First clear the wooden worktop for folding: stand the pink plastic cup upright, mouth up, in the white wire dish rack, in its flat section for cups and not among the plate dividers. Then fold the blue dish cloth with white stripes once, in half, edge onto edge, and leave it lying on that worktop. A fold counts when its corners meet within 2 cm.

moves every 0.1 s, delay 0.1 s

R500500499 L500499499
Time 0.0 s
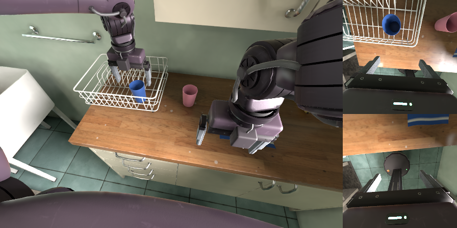C554 R532583291500600500598500482110e593487247 L465598363500600500598500482110e417512307

L506502498502500500500
L515508496506501499500
R501499498 L527512498510502498500
L537515502513503497500
L545516508515505497500e513514514
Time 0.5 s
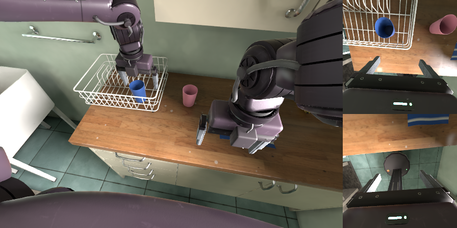C554 R532583291500600500598500482110e593487247 L474603363502599511598500480110e417514308

L550516513515506496500
L552515517516506496500
L552513519517506495500
L551512519517506494500e523521515
L548513519518506494500
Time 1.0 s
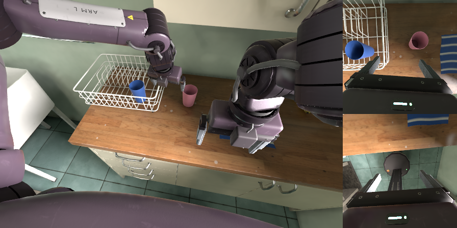C554 R532583291500600500598500482110e593487247 L501611371512591539595500470110e427521315

L543516517517505494500
L538517516516504494500e520525511
L528518514512502496500e514528509
L517517511507501497500e512521506
L507512506e506513503
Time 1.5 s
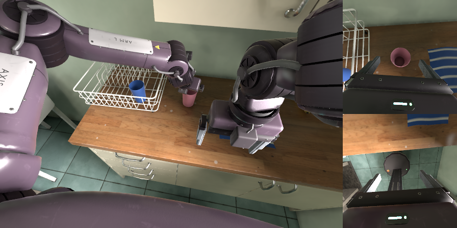C554 R532583291500600500598500482110e593487247 L522621380523577559593500463110e438534322

L501504502e502505501
L499500499501500500500
hold
L500499499500500500488
L501503503
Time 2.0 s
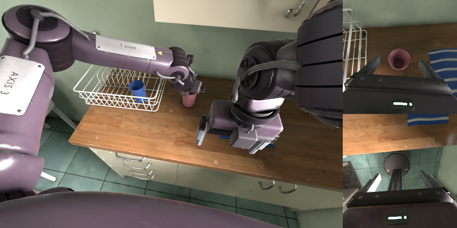C554 R532584291500600500598500482110e593487247 L523623381524575561593500463110e440537323

L502510507
L503517510
L503522512
L503522510
L502519507
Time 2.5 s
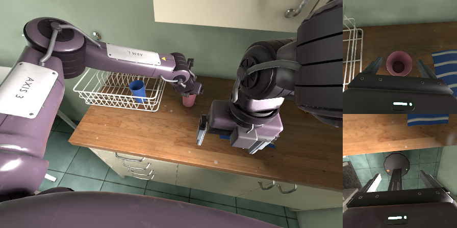C554 R532584291500600500598500482110e593487247 L524632387524576561593500463098e444542324

L501516504e509509500
L500513501
L499508500
hold
hold
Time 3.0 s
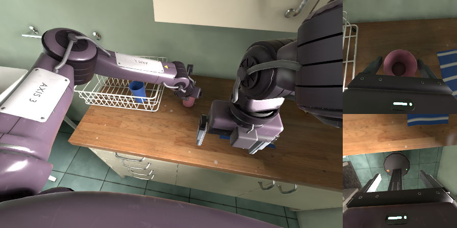C554 R532583291500600500598500482110e593487247 L525639389524576561593500463098e447547324

L500499499501500499460
L500499499501500500460
L499499498500500500460
hold
hold
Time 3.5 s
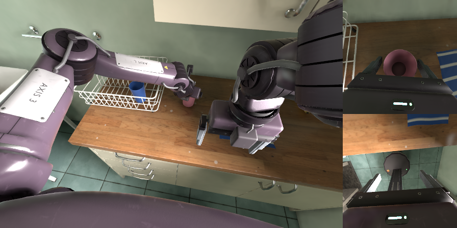C554 R532583291500600500598500482110e593487247 L525639389524575561593500463091e447547324

L500499499500500500460
L500499499500500500460
L500499499500500500490
L499499499500500500490
L499499499500500500490
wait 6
L499499498
hold
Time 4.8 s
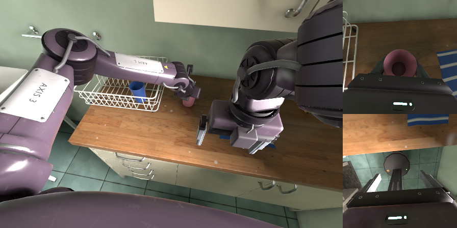C554 R532583291500600500598500482110e593487247 L525639389524575561593500463071e447547324

hold
L499497499
L498488497
L495478496500501500500
L489468494e484479497
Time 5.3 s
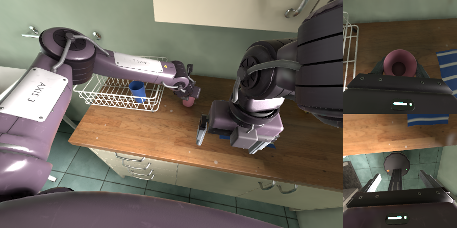C554 R532583291500600500598500482110e593487247 L525637388524575561593500463071e446546324

L483462490500502500500e477474495
L476458488500503500500e468474492
L471458487500504500500e462476489
L467459489500505500500e458478485
L463463491500506500500e455482481
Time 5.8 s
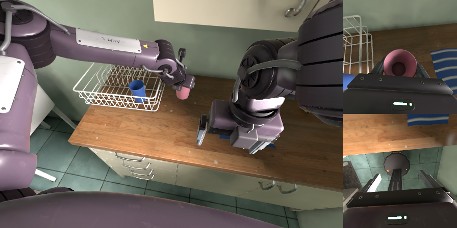C554 R532583291500600500598500482110e593487247 L515617383527575560591500458071e430532320

L459468494500508500500e453488477
L455473498500508500500e453494474
L452479503500508500500e456501473
L451485507500508500500e461505474
L451491510500508500500e467508476
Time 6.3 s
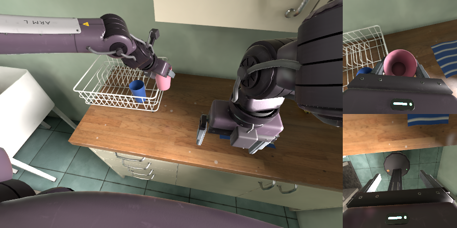C554 R532583291500600500598500482110e593487247 L492600382536575556584500446071e404527307

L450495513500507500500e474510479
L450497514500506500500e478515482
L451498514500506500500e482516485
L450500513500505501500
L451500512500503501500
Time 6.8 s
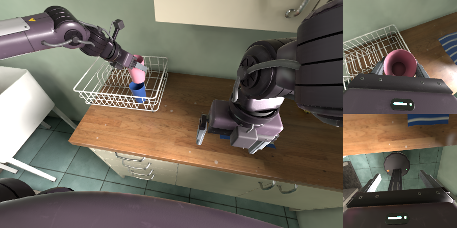C554 R532583291500600500598500482110e593487247 L464598389543575550576500435071e389533294

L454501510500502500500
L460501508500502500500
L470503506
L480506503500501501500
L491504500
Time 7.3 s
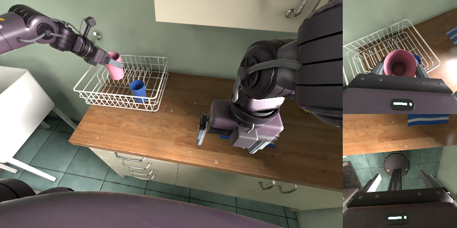C554 R533583291500600500598500482110e594487247 L441599395545575548573500432071e385537290

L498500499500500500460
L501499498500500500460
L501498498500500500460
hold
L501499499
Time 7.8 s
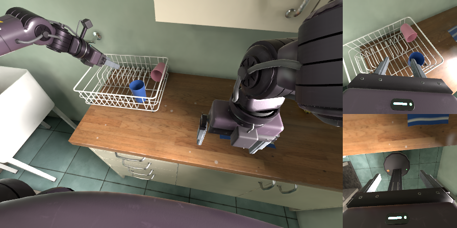C554 R533583291500600500598500482110e594487247 L438601395546575547572500431061e384538289

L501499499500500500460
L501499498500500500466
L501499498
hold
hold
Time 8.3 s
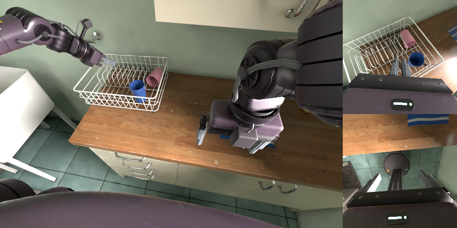C554 R533583291500600500598500482110e594487247 L438601395546575547572500431001e384538289

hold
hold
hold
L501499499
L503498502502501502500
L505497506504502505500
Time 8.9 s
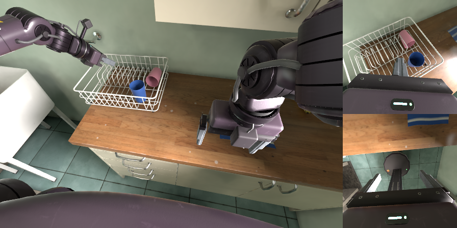C554 R533583291500600500598500482110e594487247 L438601395546575547572500431000e384538289

L509496511507503508500e507502511
L513495516509505510500e509505514
L516494520511506512500e513503518
L521492523513507515500e515503519
L527493523515507517500e517508521
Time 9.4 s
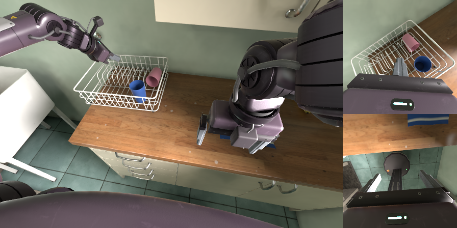C554 R533583291500600500598500482110e594487247 L443599403538575555565521427000e388539295

L531493523515508517500e521513525
L535494523515508518500e523518525
L537496520514507518500e525522524
L538498516513506518500e527523522
L536501512512505518500e528528519
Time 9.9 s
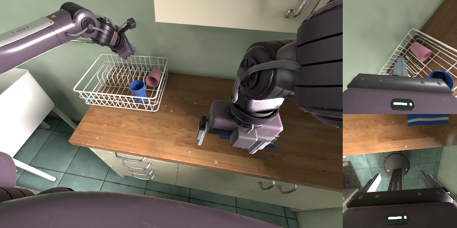C554 R532584291500600500598500482110e593487247 L460596417523568570540559430000e399547307

L533505507509504518500e528534517
L528509502506502517500e530535514
L521514498503501516500e528538509
L514519495500500515500e527538505
L507523491497498514500e525537501
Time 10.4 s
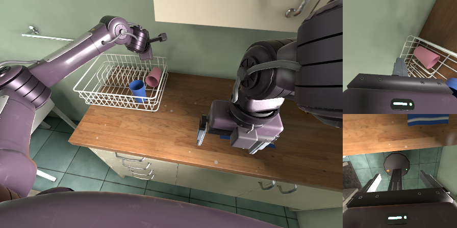C554 R532583291500600500598500482110e593487247 L477601420507563578513577437000e414564315

L503526487495498513500e525535498
L498527485493498512500e522531496
L495527484492498511500e520527494
L494526484492498509500e518524493
L494523485492498508500e514519494
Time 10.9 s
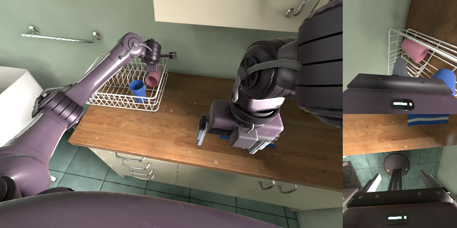C554 R532583291500600500598500482110e593487247 L477615414489570570496570429000e425583313

L495519486493499506500e512514495
L496512490495499504500e508509497
L497506494
hold
L500499498500500500500
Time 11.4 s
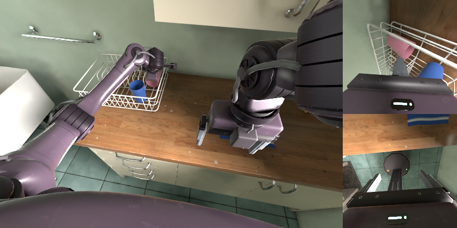C554 R532583291500600500598500482110e593487247 L475625409480576562492561421000e430590310

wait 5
L501498499
hold
hold
L499499498500500500540
hold
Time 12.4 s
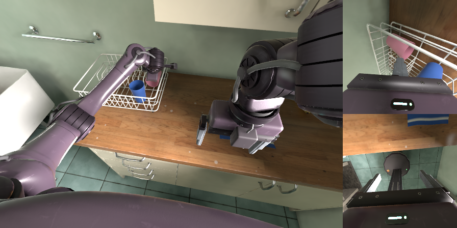C554 R532583291500600500598500482110e593487247 L475625409480576562492561421000e430590310

L500499499
hold
hold
hold
hold
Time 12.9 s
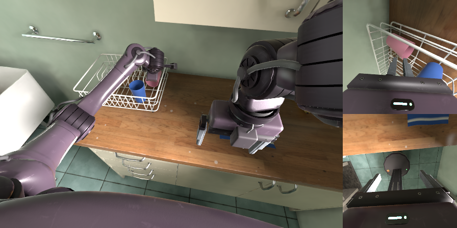C554 R532583291500600500598500482110e593487247 L475625409480576561492561421023e430590310

hold
hold
L499504502501499499500
L497511509502498498500
L495515514502498498500
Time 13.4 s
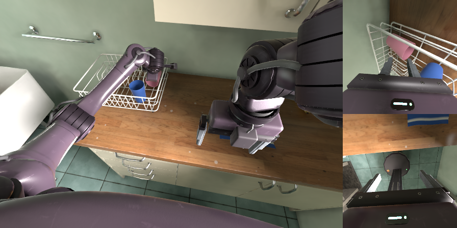C554 R532583291500600500598500482110e593487247 L475626409480576562493562422040e430590311

L495516514501499498500
L495514512501500498500
L496512509501500499500
L498507505
hold
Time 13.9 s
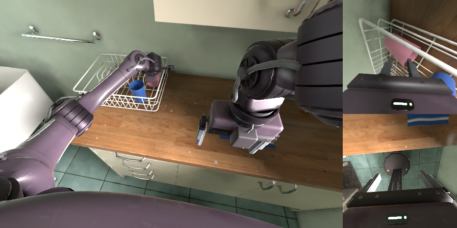C554 R532583291500600500598500482110e593487247 L472634417481576563496563423040e430587312

L500499499
L500499499500500500497
hold
hold
L500499498500500500497
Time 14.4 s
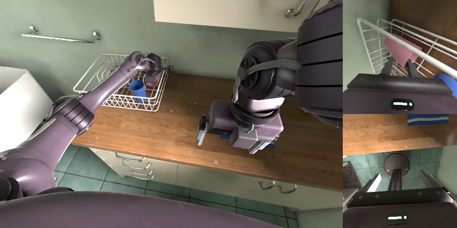C554 R532583291500600500598500482110e593487247 L472635418481575563496563423037e430587312

hold
L500499498501500500497
hold
L500499499500500500497
hold
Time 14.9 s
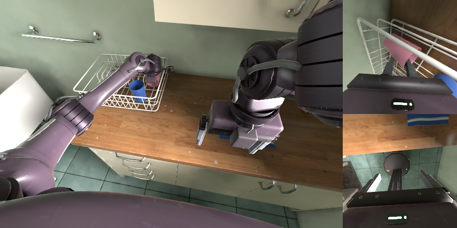C554 R532583291500600500598500482110e593487247 L472635417481575563496564423029e430587312

L500499499500500500497
hold
L500500498500500500497
hold
L500501498499500500497
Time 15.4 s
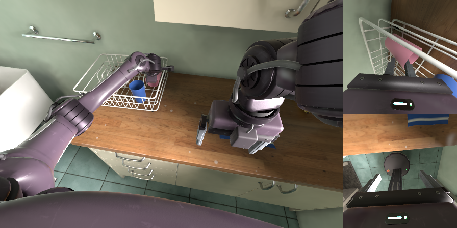C554 R532583291500600500598500482110e593487247 L472634418481575564496564424025e430587312

hold
L499501498499500500497
hold
L499502498499500501497
hold
L499502498498500501497
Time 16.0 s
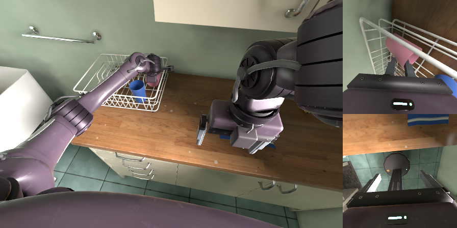C554 R532583291500600500598500482110e593487247 L472634418481574564497565424024e429587312

hold
hold
L500499499
L502496501
L503493502498501500497
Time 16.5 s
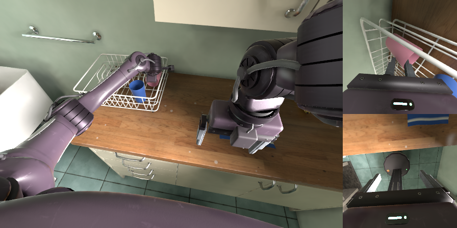C554 R532583291500600500598500482110e593487247 L472634418481574564497565424023e430587313

L504491502499501500497
L505490502499500500497
L504490502499500500497
L503489502500500500497
L504489502500500500497
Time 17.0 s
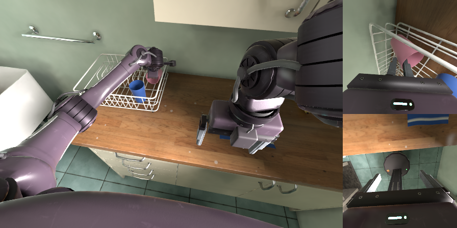C554 R532583291500600500598500482110e593487247 L474629420481575563496564423015e433585314

L503489501500500500497
L501493500500500500497
L500497499501500500497
hold
L500499498500500500497
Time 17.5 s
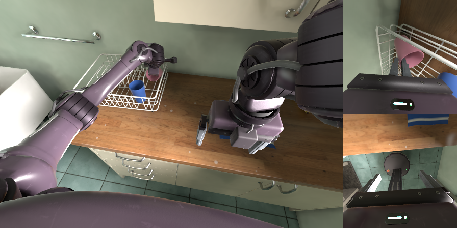C554 R532583291500600500598500482110e593487247 L475626421481575564496564423008e434584315

hold
hold
hold
L500499499500500500500
hold
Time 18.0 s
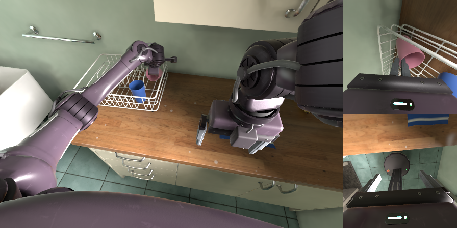C554 R532583291500600500598500482110e593487247 L476625421482574564496565424006e434584315

L500501498499500500507
L500501498
hold
L500501498500501501505
L500500499503501501500
L499499500506501500500
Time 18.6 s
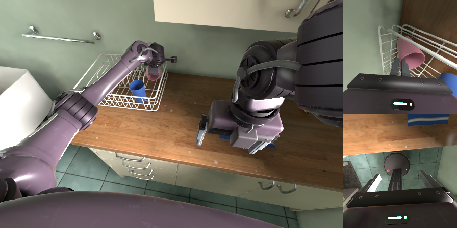C554 R532583291500600500598500482110e593487247 L476625421482573566496566425006e433584315

L499498500507501500500
L500495499506502501500
L501490498504504501500
L500482497503506500505
L497478495501507500500
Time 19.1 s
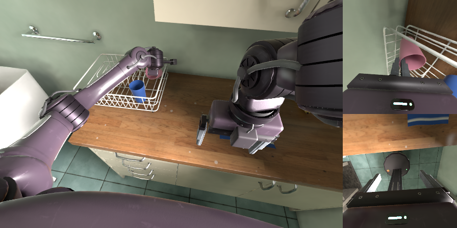C554 R532583291500600500598500482110e593487247 L476622421485566574492573432005e428584313

L495475493498509500500
L492473491496511501500
L489474489494511501500
L487476488492511502500
L487479488491511503500
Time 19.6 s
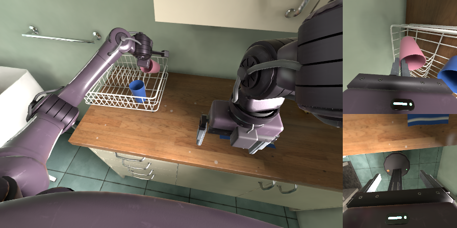C554 R532583291500600500598500482110e593487247 L471608417498570571478569431005e421582312

L485481488491510504500
L485482487491510504500
L484484487490510505500e502477510
L487486489491509505500e496467510
L490489491493506505500e487458507
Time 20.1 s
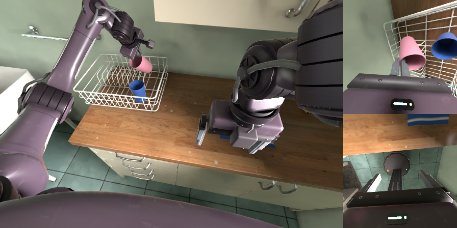C554 R532583291500600500598500482110e593487247 L463599411504582558459554427005e421575315

L489494492494504504500e484458503
L488495492494504504500e491466502
L489495492494504504500e497471502
L488495492494504505500e498471502
Re499500503 L488496492494505505500e500469501
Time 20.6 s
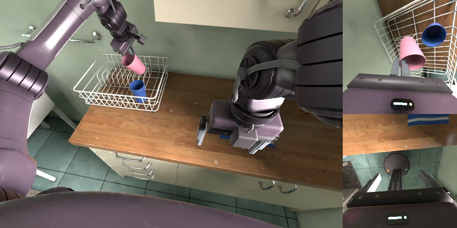C554 R532583291500600500598500482110e593487247 L457596407502588547448541425005e415555317

L487496492493505506500e504468501
L485497491493504507500e507470501
L485499491493504508500e510473501
L483501491492505509500e514475502
L482504490491505510500e518478504
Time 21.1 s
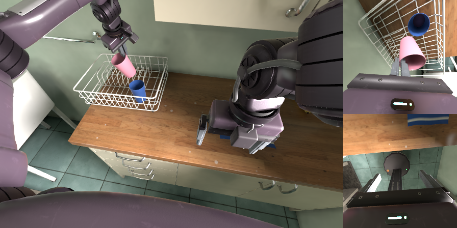C554 R532583291500600500598500482110e593487247 L448595404494593535437524426005e415539316

L481508491491503511500e522484505
L483512492492502511500e523490506
L485516493493501511500e524497507
L488519494494501509500e522502507
L492521495496500507500e520504507
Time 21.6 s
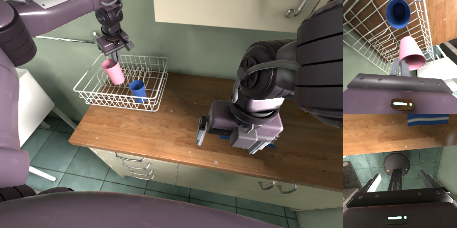C554 R532583291500600500598500482110e593487247 L439603400476595521431499427005e425531318

L496521496498499505500e516506506
L499516497499499502500e512506505
L500507498
L500501498
hold
